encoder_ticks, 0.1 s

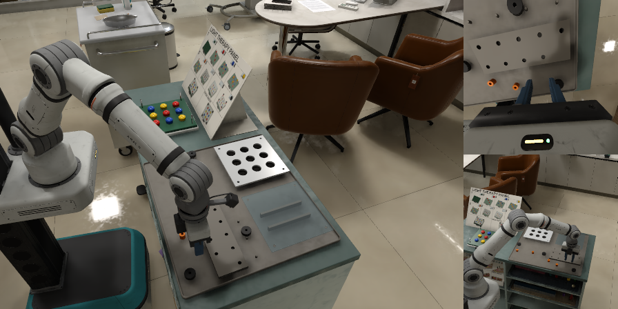R joints 46 37 83 0 60 -50, 482 -443 67, 0 0 -100, 7 -100 0, 34. Torso joints 455. Base. Camera 452 -918 781, 18 73 -66, 97 -22 1
2575,2470,2988,2046,2734,1475,34,455,0,0,2048

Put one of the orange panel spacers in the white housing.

2572,2451,3021,2046,2719,1478,34,455,0,0,2048
